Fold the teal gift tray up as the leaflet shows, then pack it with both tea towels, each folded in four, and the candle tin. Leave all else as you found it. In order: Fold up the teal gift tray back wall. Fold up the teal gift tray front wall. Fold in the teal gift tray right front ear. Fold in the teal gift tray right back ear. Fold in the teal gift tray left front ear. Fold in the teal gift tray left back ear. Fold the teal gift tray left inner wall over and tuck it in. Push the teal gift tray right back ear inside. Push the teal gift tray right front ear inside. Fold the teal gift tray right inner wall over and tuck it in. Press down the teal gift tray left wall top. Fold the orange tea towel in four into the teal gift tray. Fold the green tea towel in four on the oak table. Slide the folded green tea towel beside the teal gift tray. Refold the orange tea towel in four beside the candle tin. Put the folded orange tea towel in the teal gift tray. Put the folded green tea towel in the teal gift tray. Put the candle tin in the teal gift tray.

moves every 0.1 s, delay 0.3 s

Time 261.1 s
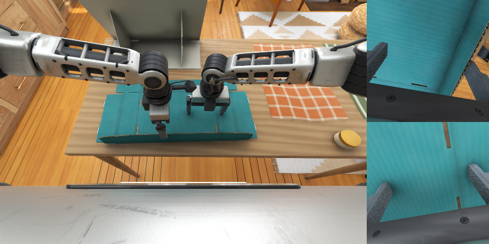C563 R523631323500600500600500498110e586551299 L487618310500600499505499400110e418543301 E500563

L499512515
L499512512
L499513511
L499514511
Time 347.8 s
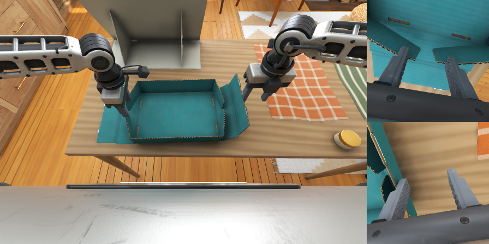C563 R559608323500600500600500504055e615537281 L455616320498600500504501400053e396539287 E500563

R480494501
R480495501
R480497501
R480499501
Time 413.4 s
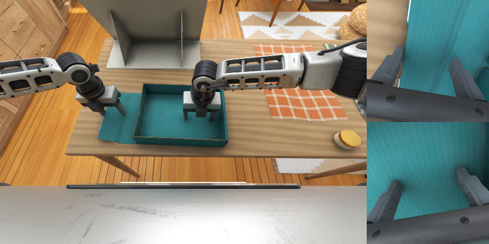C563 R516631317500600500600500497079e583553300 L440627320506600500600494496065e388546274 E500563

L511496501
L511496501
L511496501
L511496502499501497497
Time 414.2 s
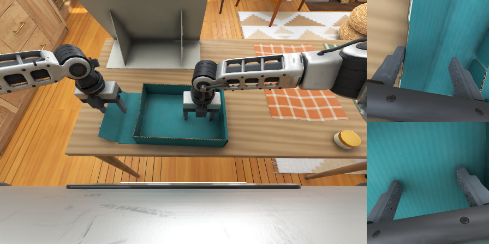C563 R516631317500600500600500497079e582553300 L443622320506600500600494496063e388545275 E500563

L507500501
L505501501500500498497
hold
L503502501499500499497
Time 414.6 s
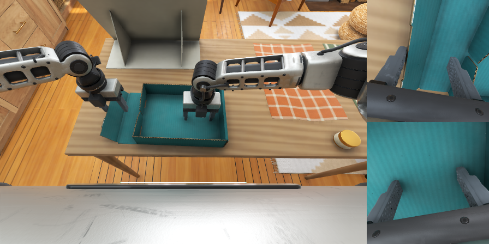C563 R516631317500600500600500497079e582553300 L445620320507600500600493496059e388545276 E500563

hold
L502502501500501499497
hold
L502503501499500499497
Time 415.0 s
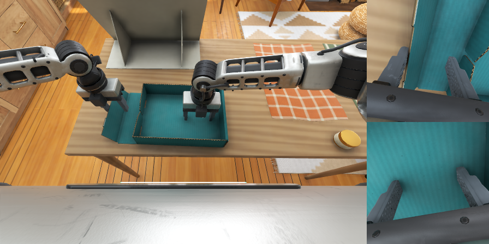C563 R516631317500600500600500497079e582553300 L446619320508600500600492496054e388545276 E500563

hold
L502502501500500499497
hold
L502502501499500499497
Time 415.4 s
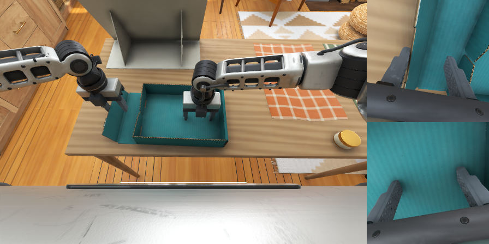C563 R516631317500600500600500497079e582553300 L446619320508600500600492496049e388545276 E500563

hold
L502502501500500500497
hold
L501502500499501499497
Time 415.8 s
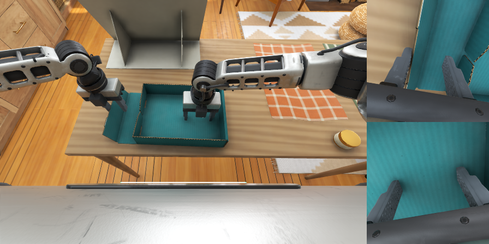C563 R516631317500600500600500497079e582553300 L446619320509600500600491496044e388545276 E500563

hold
L501503501500500500497
hold
L502502501499500499497
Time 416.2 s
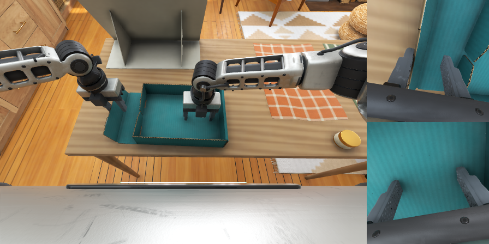C563 R516631317500600500600500497079e582553300 L446619320508600500600492496039e388545276 E500563

L502502501499500499500
L502502501500500499497
hold
L501502501499500500497
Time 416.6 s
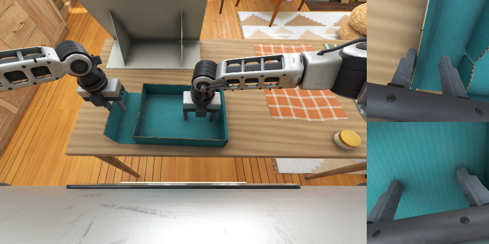C563 R516631317500600500600500497079e582553300 L446619320508600500600492496034e388545276 E500563

hold
L501502501500500500497
hold
L501502501499500499497
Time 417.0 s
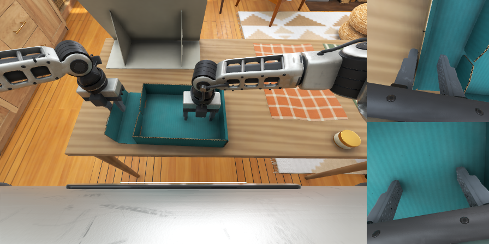C563 R516631317500600500600500497079e582553300 L446619320508600500600492496029e388545276 E500563

hold
L501502501500500500497
hold
L501502500499500500497
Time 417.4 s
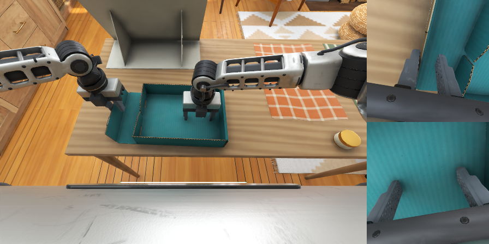C563 R516631317500600500600500497079e582553300 L446619320509600500600491496024e388545276 E500563

hold
L501502501500501499497
hold
L501502501500500500497
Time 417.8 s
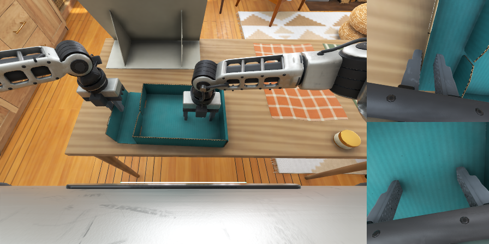C563 R516631317500600500600500497079e582553300 L446619320508600500600492496019e388545276 E500563

hold
L501502501499500500497
hold
L501501501499500500497
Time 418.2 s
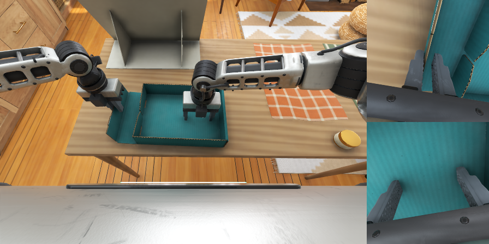C563 R516631317500600500600500497079e582553300 L446619320509600500600491496013e388545276 E500563

hold
L501502501500500499497
L501502501500500500509
L503502501500500501500
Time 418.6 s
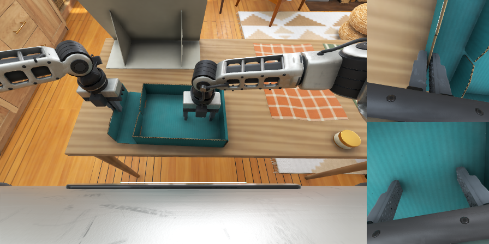C563 R516631317500600500600500497079e582553300 L446619320508600500600492496006e388545276 E500563

L504502500499500504500
L503503500499500505495
L503503501500500505500
L502503501500500504496
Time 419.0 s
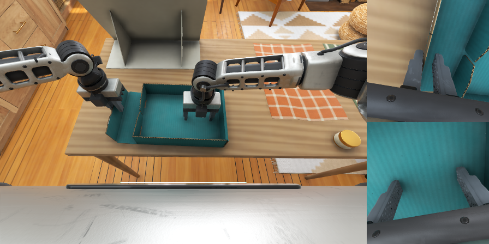C563 R516631317500600500600500497079e582553300 L446620320507600500600493496015e389545276 E500563

L501502501499500502497
L501502501499500500500
L502501501500500499497
hold
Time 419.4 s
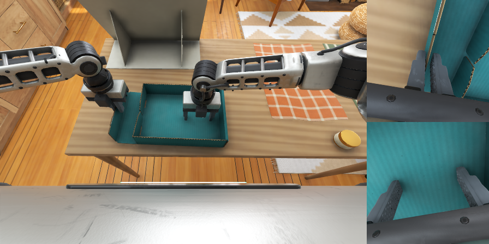C563 R516631317500600500600500497079e582553300 L447620320500600500600500496009e391546279 E500563

hold
hold
L503499501
L504496501499500499505
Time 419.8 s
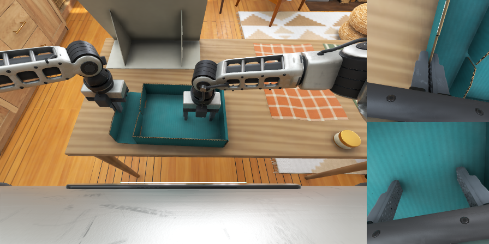C563 R516631317500600500600500497079e582553300 L446620320499600500600501496002e391546279 E500563

L504493501
L505491500
L505490500
L506490500
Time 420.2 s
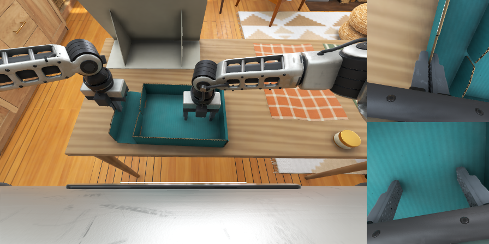C563 R516631317500600500600500497079e582553300 L447619320498600500600502496002e391545279 E500563

L507489500e500493503
L508488500
L509489500
L510489500
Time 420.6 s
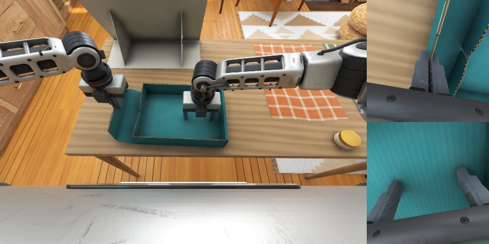C563 R516631317500600500600500497079e582553300 L448614320499600500600501496002e391544280 E500563

L511490500
L511491500
L512491500
L513492500
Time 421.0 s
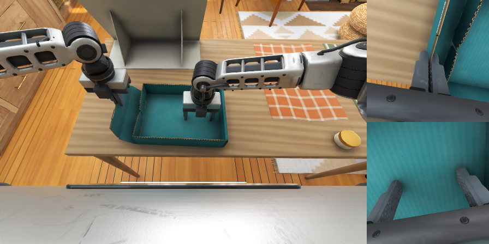C563 R516631317500600500600500497079e582553300 L452609319499600500600501496002e392542282 E500563

L513493500
L513494500
L513495500
L513496500
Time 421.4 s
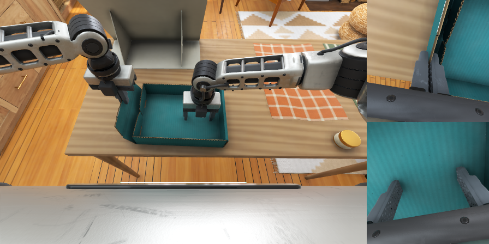C563 R516631317500600500600500497079e582553299 L457606319499600500600501496002e394542285 E500563

L511497501
L510498501
hold
L503498501
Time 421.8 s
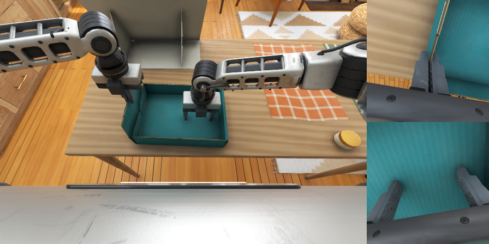C563 R516631317500600500600500497079e582553299 L462605319499600500600501496002e398542288 E500563

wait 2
L499498501500500498515
L497498501500500498528
L496497502500500498500
L495497502500500498540
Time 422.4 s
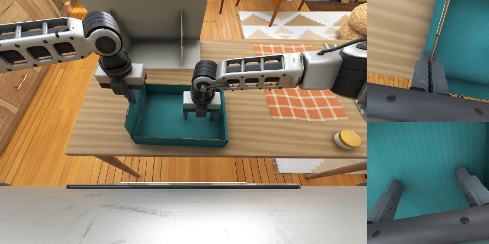C563 R516631317500600500600500497079e582553299 L464605319499600499600501496002e399542289 E500563

L491498502500500498540
L486500502500500499540
L484503502499500500528
L485501502
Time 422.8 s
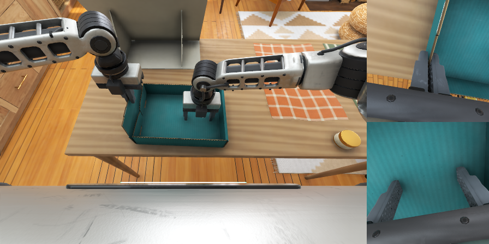C563 R516631317500600500600500497079e582553299 L462604319501600500600499496017e397542287 E500563

L490496502
L495489502
L496483502500500500500
L493481502500500500494e493487496
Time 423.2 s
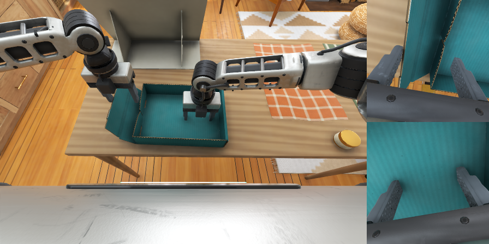C563 R516631317500600500600500497079e582553300 L456604319501600499600499496070e393541284 E500563

L484486503
L476494503500500500495
L471500503
L470502503499500500496
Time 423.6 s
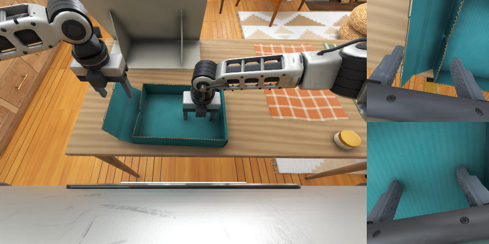C563 R516631317500600500600500497079e582553300 L453597319501600500600499496064e391537282 E500563

L471503503
L474507503
L481516502
L488523502
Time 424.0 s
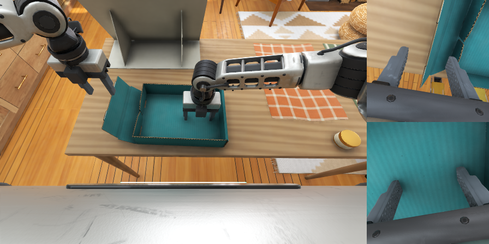C563 R516631317500600500600500497079e582553300 L441595320502600500600498496055e385535275 E500563

L493522502
L495517502
L497510502
hold
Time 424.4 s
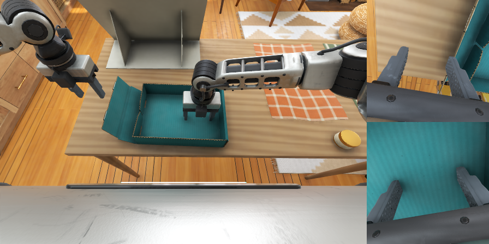C563 R516631317500600500600500497079e582553300 L433601320502600499600498496055e382536270 E500563

hold
hold
L503507501500500501500
L506512500
L508512499500500501500
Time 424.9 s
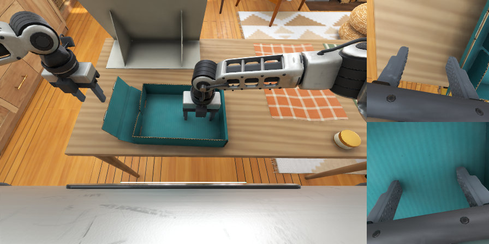C563 R516631317500600500600500497079e582553300 L432605321501600499600499496055e382537270 E500563

L509508500
L511503501
L513498501
L515495501
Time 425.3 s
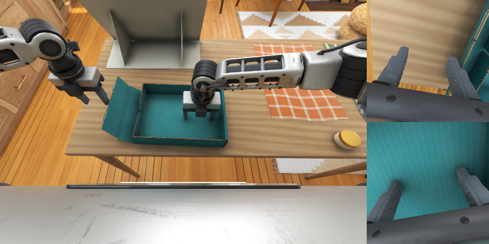C563 R516631317500600500600500497079e582553300 L434609320500600500600500496055e383539271 E500563

L515494501
L516494501e506497510
L517494501
L517495501
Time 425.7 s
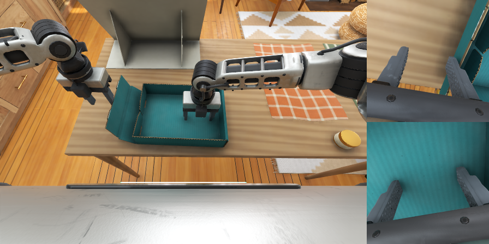C563 R516631317500600500600500497079e582553300 L439608320500600500600500496055e385540274 E500563

L518497500
L519498500
L520498500
L519499500
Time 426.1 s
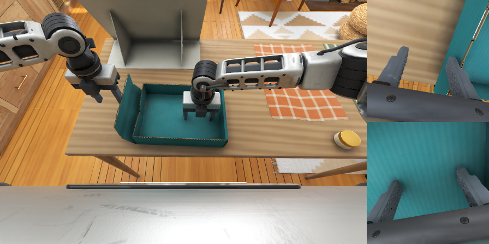C563 R516631317500600500600500497079e582553300 L446605319500600500600500496055e388539278 E500563

L519500501
L517502501
L515504501
L514507501
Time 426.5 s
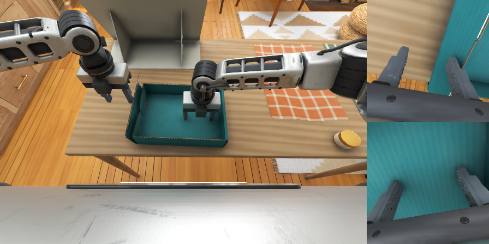C563 R516631317500600500600500497079e582553300 L454604319500600500600500496055e393541283 E500563

L513509501
L512511502
L511512502
L509513502
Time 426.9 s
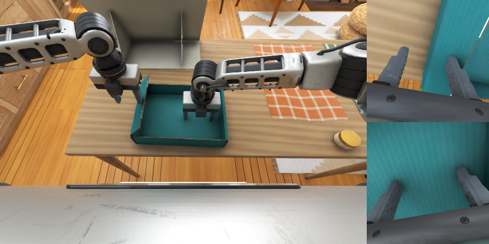C563 R516631317500600500600500497079e582553300 L461605319500600500600500496055e397543287 E500563

L507514501
L505514501
L504512501
L503509501
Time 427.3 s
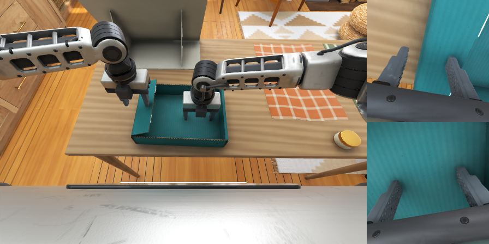C563 R516631317500600500600500497079e582553300 L466610319500600500600500496055e401545290 E500563

hold
hold
hold
L500505500494500500500e504498504
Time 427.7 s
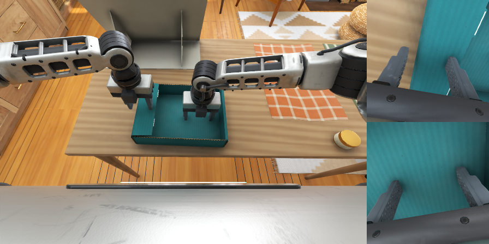C563 R516631317500600500600500497079e582553300 L467614319500600500600500496055e402548290 E500563

L501508500488500501497
L500511499484500501500
L499511499483500501494
L499511498483500501500
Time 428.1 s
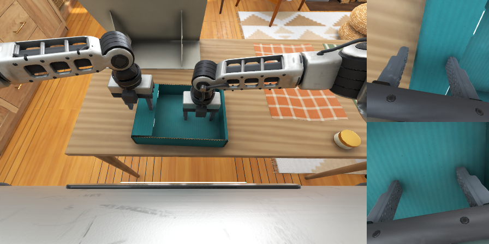C563 R516631317500600500600500497079e582553300 L468614319500600497600500496055e403547291 E500563

L499510498484500501494
L498510498483500501500
L498511499483500501494
L497510499483500501500
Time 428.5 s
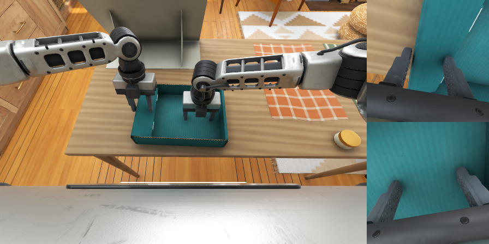C563 R516631317500600500600500497079e582553300 L468618318499597474600500496046e409550294 E500563

L497509499484500501490
L496507499485500501493
L499507499486500500495
L497506500491500500500
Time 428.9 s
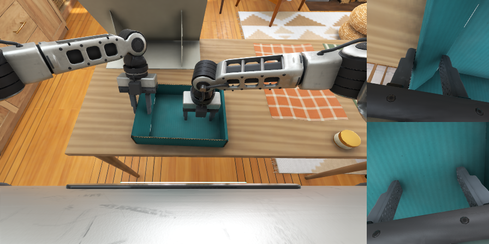C563 R516631317500600500600500497079e582553300 L467621317498587451600500496035e418553297 E500563

L498506501497500500490
L497506501500500500490
L497506501500500500490
R501516500 L496507501
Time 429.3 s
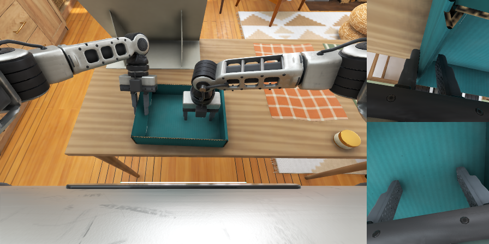C563 R516631317500600500600500497079e582553300 L466622317497577436600500496024e426556299 E500563

hold
hold
L497506501
hold
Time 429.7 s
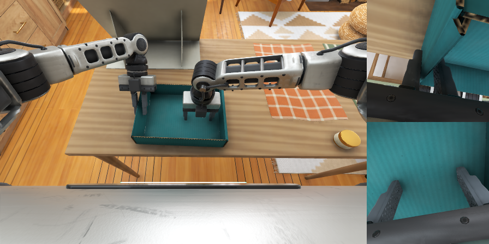C563 R516631318500600500600500497079e582553300 L465622317498576435600499496017e425556299 E500563

L497506501
hold
hold
hold
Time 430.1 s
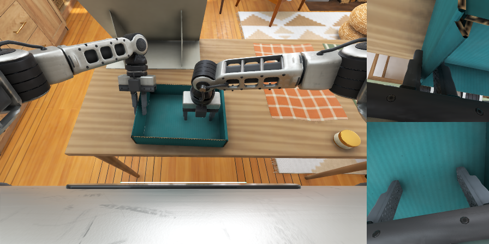C563 R516631317500600500600500497079e582553300 L465622317498576435600499496016e425556299 E500563

hold
hold
L497505501500500501504
hold
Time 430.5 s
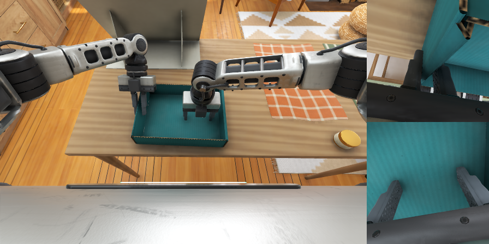C563 R516631317500600500600500497079e582553300 L465623317498576435600499496015e425556299 E500563

hold
hold
hold
L498504501500500501504
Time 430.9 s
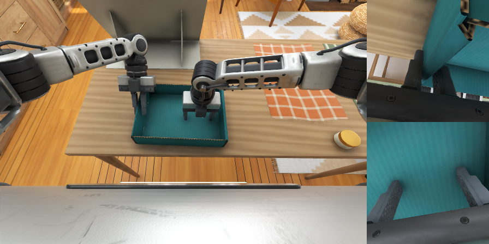C563 R516631317500600500600500497079e582553300 L465623317498576435600500496014e425556299 E500563

hold
hold
hold
hold
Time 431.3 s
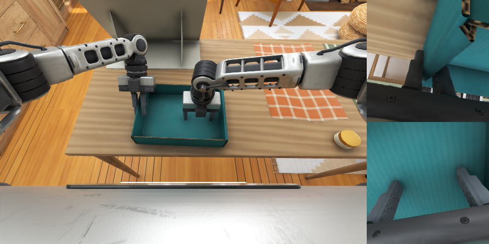C563 R516631317500600500600500497079e582553300 L465623317498576435600500496013e425556299 E500563

L499504501500500500504
hold
hold
hold
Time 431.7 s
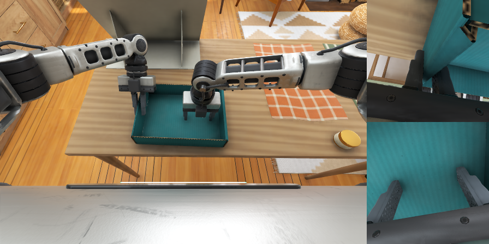C563 R516631317500600500600500497079e582553300 L465623317498576435600500496013e425556299 E500563

hold
L499504501500500501504
hold
hold
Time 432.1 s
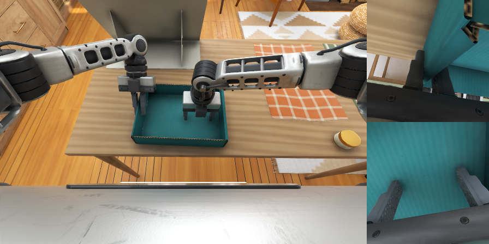C563 R516631317500600500600500497079e582553300 L465623317498576435600500496012e425556299 E500563

hold
L500503501500500500504
hold
hold
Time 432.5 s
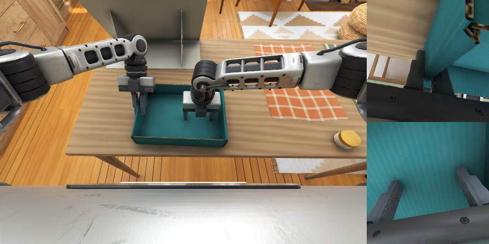C563 R516631317500600500600500497079e582553300 L464623317497576435600500496010e425556299 E500563

hold
L500503501500500500507
L500504501
L500505501
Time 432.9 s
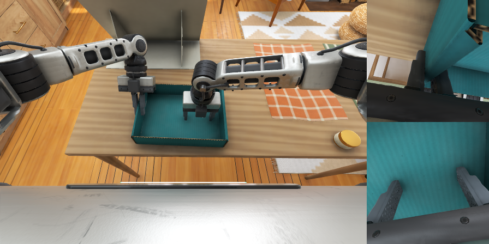C563 R516631317500600500600500497079e582553300 L464623317498576436600500496009e425556299 E500563

L500507501
L500509501
L500511501
L501512501
